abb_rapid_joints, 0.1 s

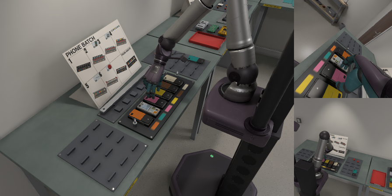R joints 18 25 20 121 45 44 -126, 389 115 57, 1 2 -100, -2 100 2, 47, tips 15 16 124, 23 78 125, 6 78 125, -10 40 66, -21 39 60. Torso joints 680. Camera 5 819 737, 39 -64 -67, -85 -52 0
MoveAbsJ [18.0,24.9,20.2,121.3,45.0,44.3,-126.2], vmax, fine, tool0;
g_MoveTo 47.2;
Set_thumb [14.7,15.7,124.3];
Set_index [23.4,77.6,125.0];
Set_middle [6.1,78.2,124.8];
Set_ring [-10.1,40.0,66.3];
Set_little [-21.1,38.8,59.9];
Set_torso [679.6];

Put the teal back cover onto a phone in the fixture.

MoveAbsJ [21.5,23.4,18.1,120.8,42.1,49.0,-127.3], vmax, fine, tool0;
g_MoveTo 47.4;
Set_thumb [14.9,16.3,124.3];
Set_index [23.3,77.5,125.0];
Set_middle [6.1,78.3,124.8];
Set_little [-20.8,38.7,60.0];
